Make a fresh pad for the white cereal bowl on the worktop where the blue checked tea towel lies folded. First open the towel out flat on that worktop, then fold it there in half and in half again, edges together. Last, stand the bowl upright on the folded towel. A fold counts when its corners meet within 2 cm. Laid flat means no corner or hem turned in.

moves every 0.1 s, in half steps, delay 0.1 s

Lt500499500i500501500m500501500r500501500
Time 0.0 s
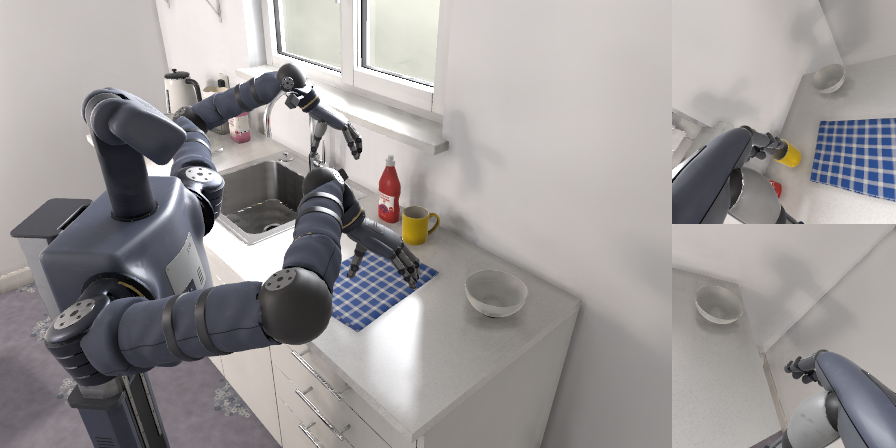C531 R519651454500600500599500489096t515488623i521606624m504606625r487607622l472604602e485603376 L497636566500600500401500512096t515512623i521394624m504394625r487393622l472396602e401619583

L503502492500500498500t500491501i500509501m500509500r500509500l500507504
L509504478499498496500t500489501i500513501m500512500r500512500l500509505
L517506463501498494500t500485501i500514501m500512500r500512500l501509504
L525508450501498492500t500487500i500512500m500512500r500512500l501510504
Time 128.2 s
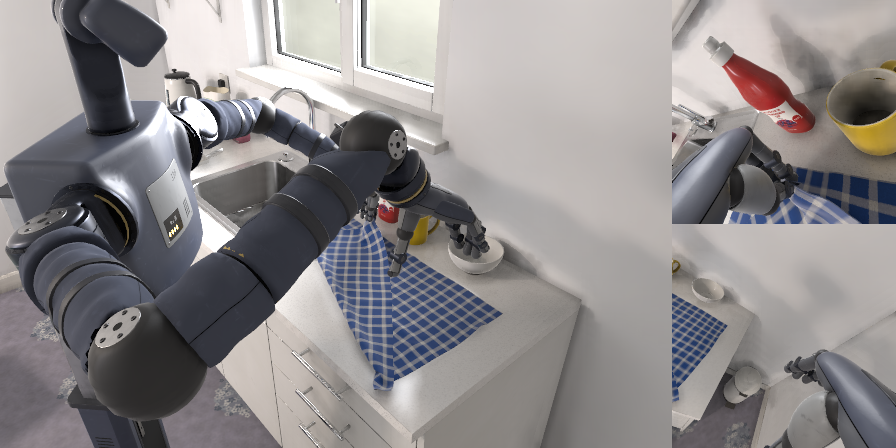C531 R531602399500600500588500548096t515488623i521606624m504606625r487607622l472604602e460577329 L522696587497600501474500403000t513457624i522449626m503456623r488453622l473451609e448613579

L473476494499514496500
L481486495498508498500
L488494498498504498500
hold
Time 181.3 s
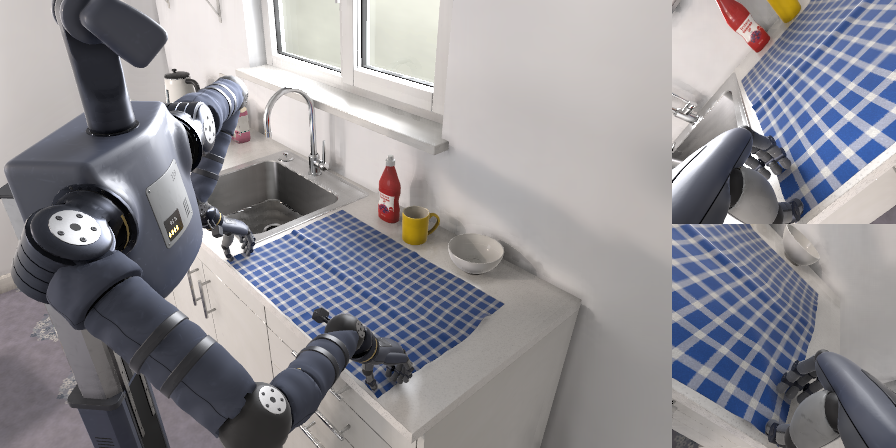C531 R520713444503600495578500563034t515523625i521572626m504572625r488573622l473575609e471637360 L425713564495600507417500445037t515479625i521427625m504427626r487427622l472425609e429600586

R502508500504500499500 L498506500
R500508498504500499500 L498506498
Ri500501500
R500510498 L498506500
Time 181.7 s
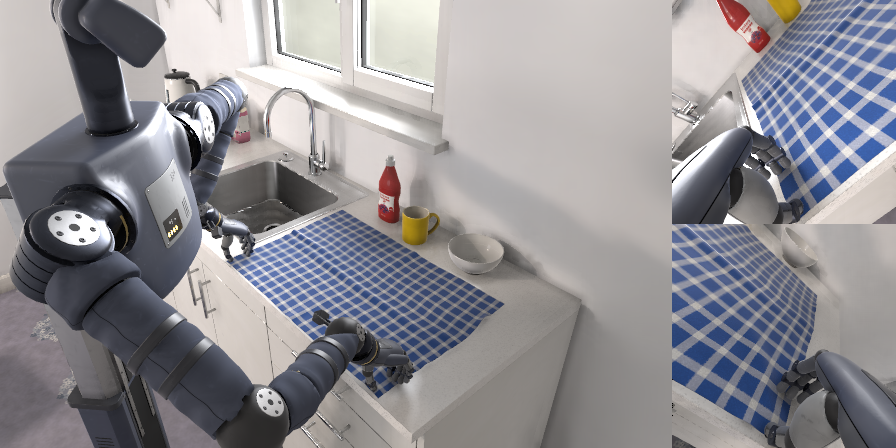C531 R520713444504600498578499563036t515522624i521573626m504572625r488573622l473575609e471637360 L425713564496600508417501445037t515479625i521427625m504427626r487427622l472425609e429601586

Rt500499500i500500499
hold
L500506500i501501501
R500508500t500504500i500496500m500495500r500495500l500495500 Lt500494500i500504501m500506500r500505500l500505500
L500504500i500505500
R502506502m500495500r500495500l500495500 L500504500i500506500m500506500r500505500l500505500
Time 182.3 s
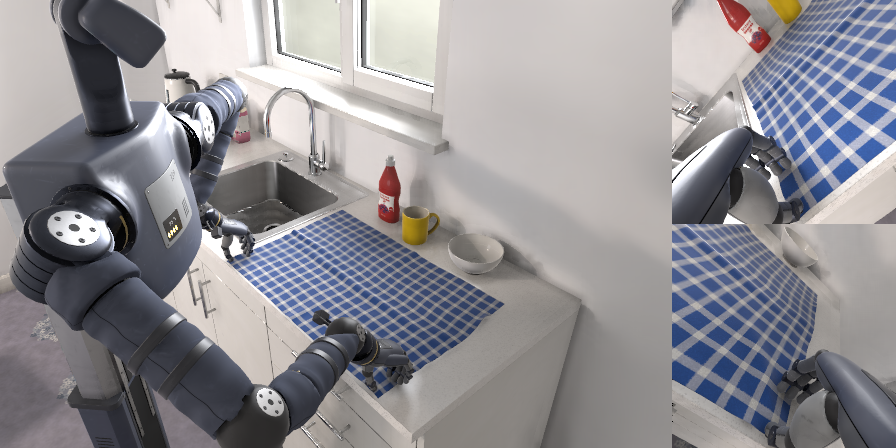C531 R520713444503600498578499563034t515522624i521571625m504570626r488571622l473573609e471637360 L425713564496600508417501445033t515477625i521428626m504430626r487429622l472427609e429601586

Rt500504500i500496500m500496499r500496500l500495500 Lm500501499r500506500l500506500
Rt500504500m500497500r500497500 Lt501487496i500509498m500504498r500507500l500507500
Ri500496500l500498500 Lt502476492i500514496m500507497
Rt500504500 Lt502477492i500513496m500507498
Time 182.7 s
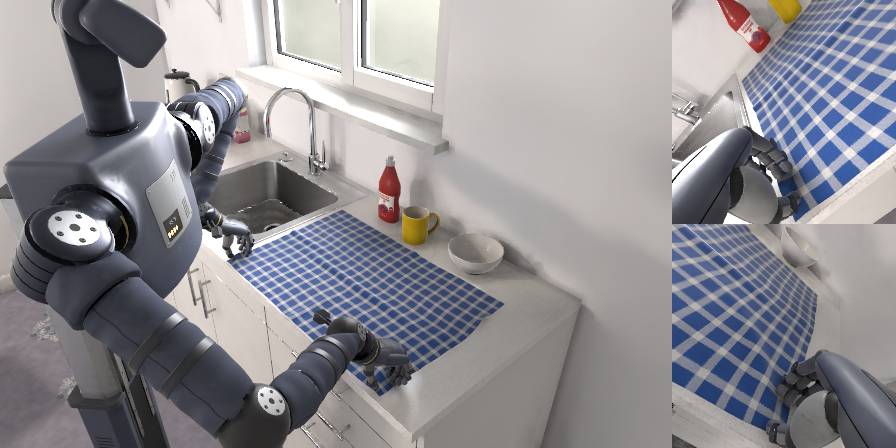C531 R521713444503600498578499563026t514525624i521566625m504565625r488566622l472567609e471637360 L425713564496600507417501445017t515467623i521435625m504435624r487437622l472435609e429601586

Rt501508498i500497499m500498499r500495500l500496500 Lt501488496i500507498r500502500l500502500
Rt503520494i500491497m500494498l500495500 Lt502488495i499508498m500505499r500503500l500503500
Rt504530488i499485495m500491496r500495500l500495500 Lt502485493i499510497m500506498
Rt503527489m500492497 Lt502483492i499511496m500507498r500503500l501503500
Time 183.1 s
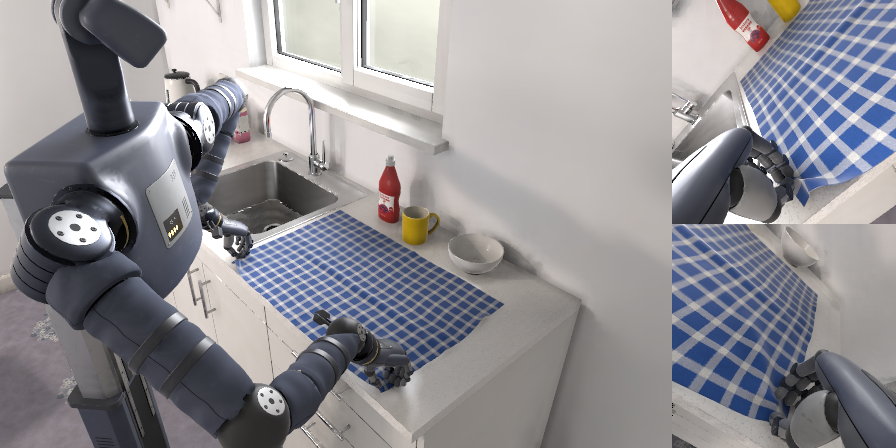C531 R521714444503600498578499563009t516537621i521560623m504561624r488561622l472563609e471637360 L425714564495600507417500445000t516456620i520442623m504440624r487440622l472438609e429601586

Rt502516493i500490497m500494498r500497500l500498500 Lt503482492i500512496m500507498
Rt502516493l500498500 Lt503482491i500513495m500508498r500502500l500502500
Rt502516492i500488496m501493498r500497500l500497500 Lt503482491i500514495r500502500l500502500
Rt502517492i499487496m501492498r500497500l500497500 Lt503481491i500515495m501509497r500503500l500503500
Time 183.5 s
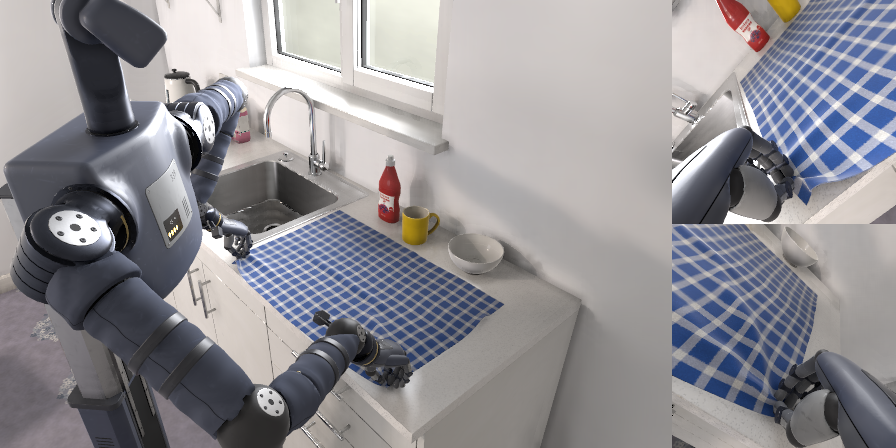C531 R521714444504600498578499563000t517544620i521558623m504559624r488558622l472560609e471638360 L425713564495600507417500445000t516455620i520441624m504441624r487442622l472441609e429601586

Rt502518491i499486495r500497500l500497500
Rm500491497 Lt503480490i499515494m501509496
Rt502520491i499485495r500498500l500498500 Lt502479489i499516494m500510496r500502500l500502500
L500502500
Rm500491496r500498500l500498500
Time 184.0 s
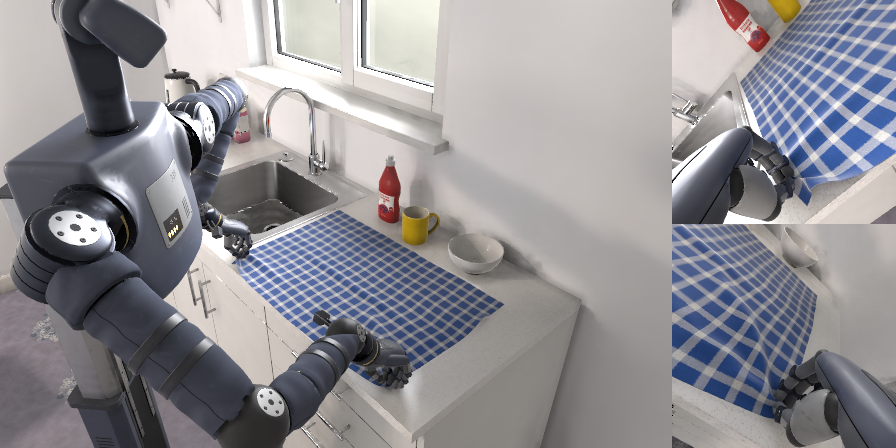C531 R521714445504600498578498563000t517544620i521557624m504557625r488555622l472557609e471638360 L425713564495600507417500445000t516455621i521441625m504441625r487446622l472444609e429601586

Rt502522489i499484493m501490496r500498500l500498500 Lm501510496
Ri499483493r500498500 Lt502478489i498517494
hold
Rl501499500 Lr500501500l500501500
R500502498m500490496 L500500500500502500500t503477489i499517493m500511496
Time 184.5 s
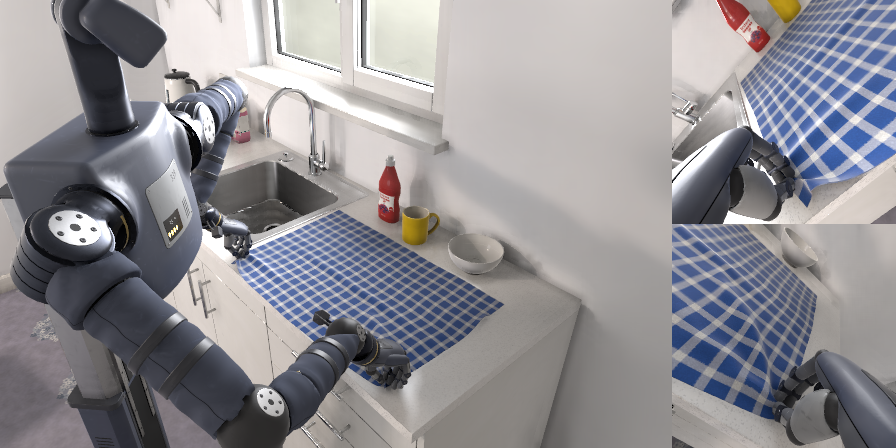C531 R521713445504600498578498563000t517544621i520557625m505556625r488552622l472554609e471638360 L425713564495600507417500445000t516456621i521442625m504442625r487447622l472445609e429601586

R498498498 L498496500500504500500t503476488r500502500
R496490499r500499500 L498488498502506500500i500518492l500501500
R495482497500500498500t502523489i500482493l500499500 L498480498502508498500i501519492m501511495l500502500
R495474495e494498487 L495476497502510498500t503476487r500501500
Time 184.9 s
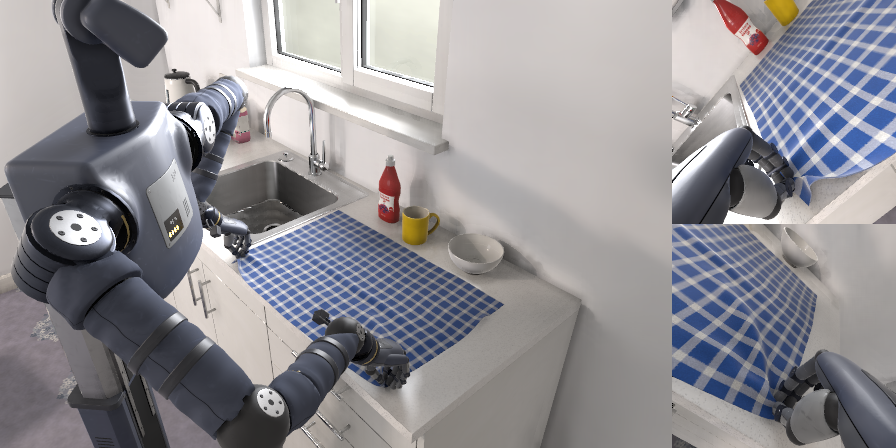C531 R520713444503600498578499563000t517544621i520557625m504554625r488552622l473554609e471637359 L425712564496600508415501447000t516456621i519441625m504443626r487448622l472446609e429600586

R493470495500500498500m501492497r500499500e494496487 L493474495500510498500
R493472497500500498500t501523488i498481492r500498500l500499500e498492488 L493476495500510498500i496519492
R496476499m500493497l500499500e501490490 L495480497502510498500t501475487
R498484498t501524487e501494492 L497484496502508498500
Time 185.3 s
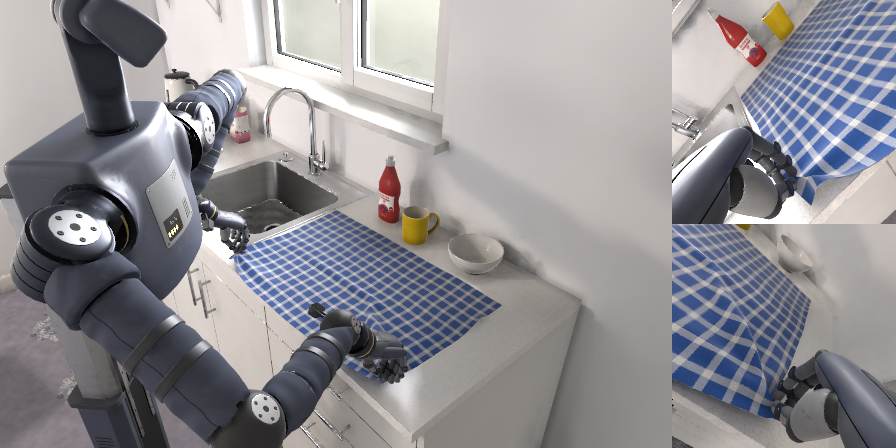C531 R519707443505600498578497563000t519545622i522558625m505551624r488550622l473553609e470636356 L423706563498600509411502454000t518456622i524442626m504443626r487449622l472447609e429596586

R499488496i500480492l500499500e499494494 L499490496
Re499496496 L500494498
R500498498500500498500
Rm501495498r500499500l500499500
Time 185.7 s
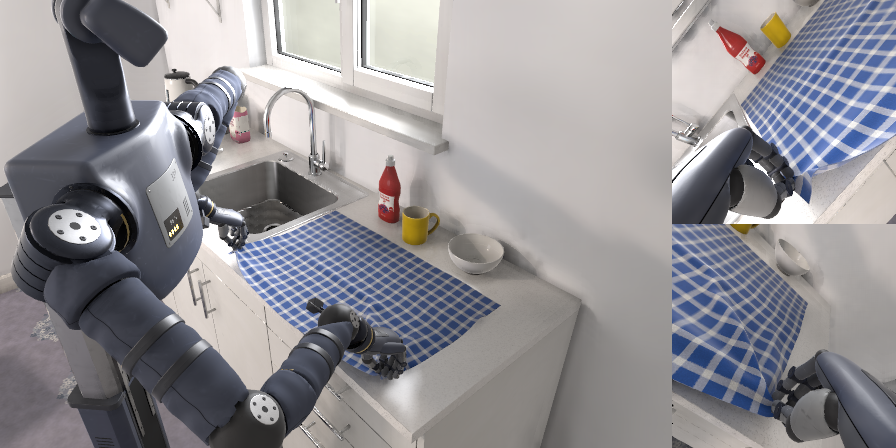C531 R519704443505600498578497563000t519547621i524557626m504549623r488549622l472551609e470635355 L423704563499600510410504457000t516455622i519441626m504444626r487449622l472448609e429594586

Rt501519490
hold
Ri494481492l500499500
Rt500520489i494480492m500494497r500499500
hold
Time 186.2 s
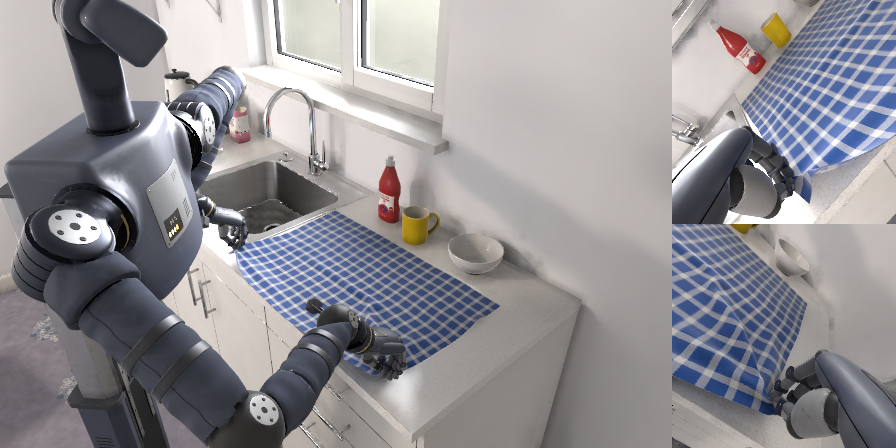C531 R518704443506600497578497563000t519550620i525557626m504549624r488548622l472550609e470635355 L423704563499600509410504457000t516455622i519441626m504444626r487449622l472448609e429594586

Ri495479491l500499500
Rt500521488m501494497
hold
Ri501479491
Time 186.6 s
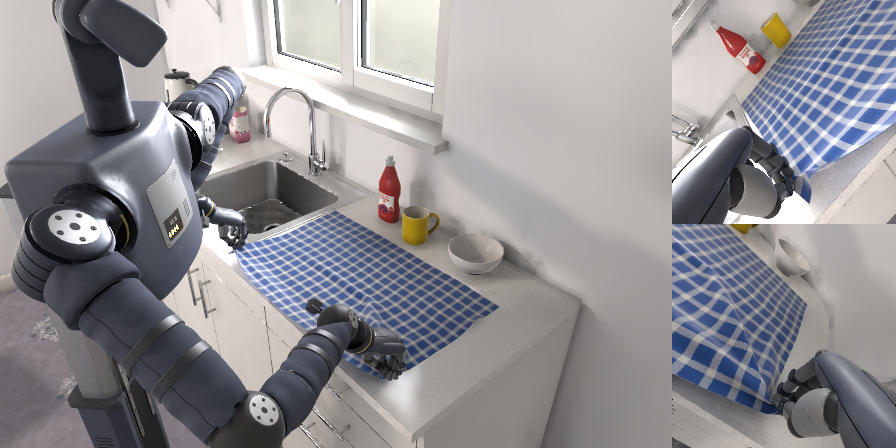C531 R518704443506600497578497563000t516552619i518556626m503547623r488547622l472549609e470635355 L423704563499600509410504457000t516455622i519441626m504444626r487449622l472448609e429594586

hold
Rt503518490
hold
hold
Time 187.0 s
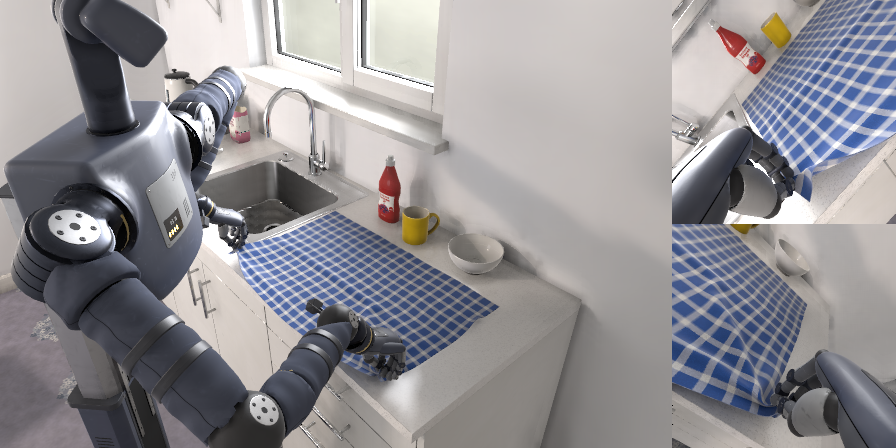C531 R519704443506600497578497563000t517553619i524553625m504546623r488547622l472549609e470635355 L423704563499600509410504457000t516455622i519441626m504444626r487449622l472448609e429594586

hold
Rt504513492
Ri497488494
hold
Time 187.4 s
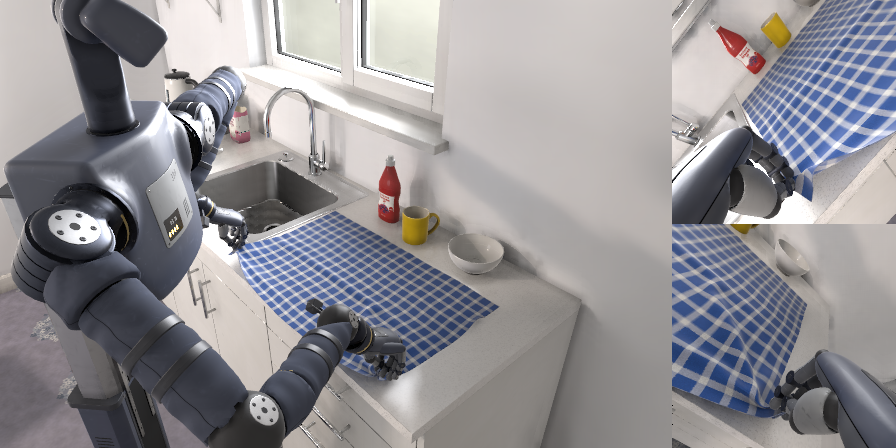C531 R519704443506600497578497563000t514558617i523547623m504544622r488547622l472549609e470635355 L423704563499600509410504457000t516455622i519441626m504444626r487449622l472448609e429594586

hold
Ri500487494
hold
hold
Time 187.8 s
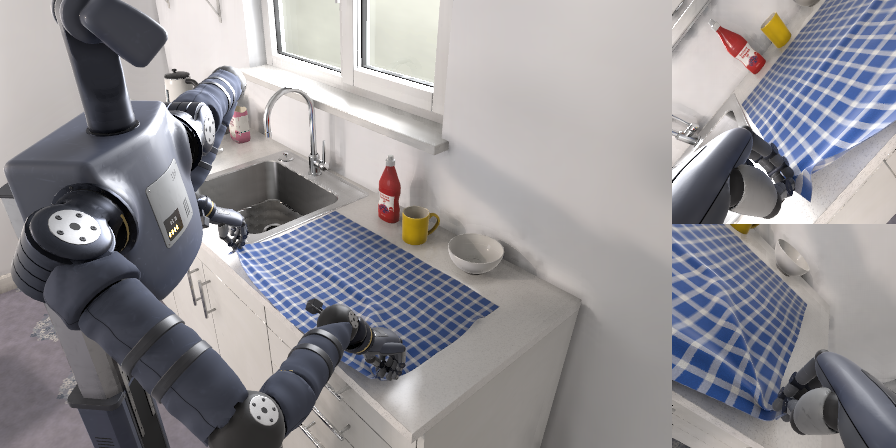C531 R518704443506600497578497563000t512558617i520547623m504542620r488547622l472549609e470635355 L423704563499600509410504457000t516455622i519441626m504444626r487449622l472448609e429594586

hold
Ri497490495
hold
hold
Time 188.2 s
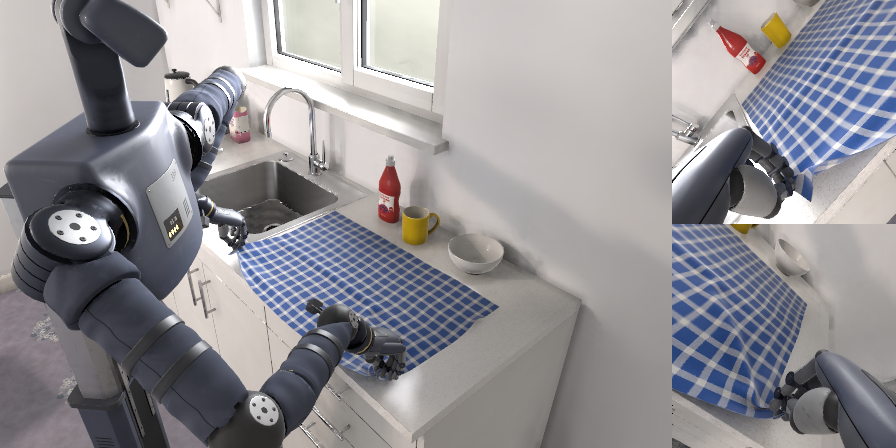C531 R519704443506600497578497563000t513559617i522546623m504543621r488547622l472549609e470635355 L423704563499600509410504457000t516455622i519441626m504444626r487449622l472448609e429594586

hold
hold
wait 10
R497492496 L498494498500504500500
R493482495502500500500 L493486497500508498500
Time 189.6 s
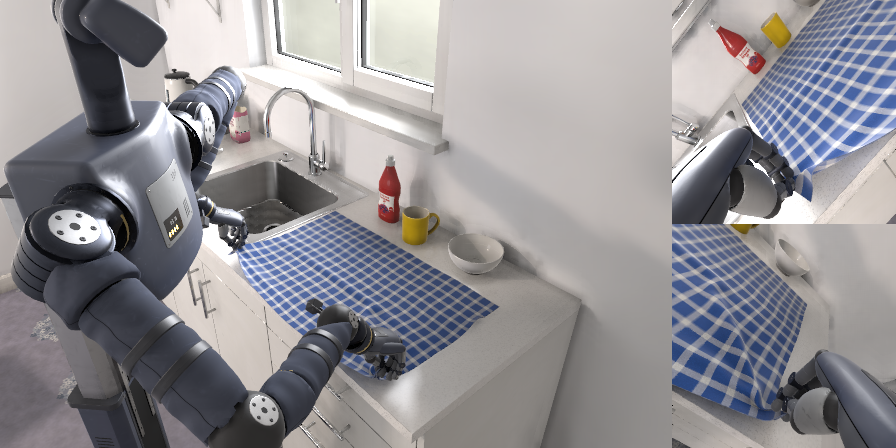C531 R518704443506600497578497563000t512559616i520546623m504542620r488547622l472549609e470635355 L423704563499600509410504457000t516455622i519441626m504444626r487449622l472448609e429594586

R489472494502500498500 L489476496502510498500
R486466490502500498500 L489468494502512498500
R484462486502500498500 L487462492501516496500
R482458484502500498500i500488494 L482460488501518496500
